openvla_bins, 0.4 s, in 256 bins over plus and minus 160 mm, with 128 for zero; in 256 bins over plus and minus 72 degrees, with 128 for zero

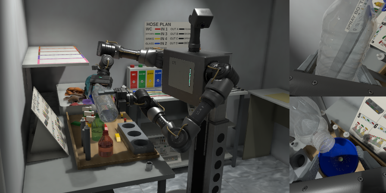R -249 4 1490, -17 91 -38, -97 -9 23, 83. L -207 24 1323, -94 7 -32, -9 88 47, 79. Base. Camera 695, 2 -96 -29

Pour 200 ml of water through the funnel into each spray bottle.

127 139 131 128 129 129 187 128 139 130 127 128 127 165 128 128 128
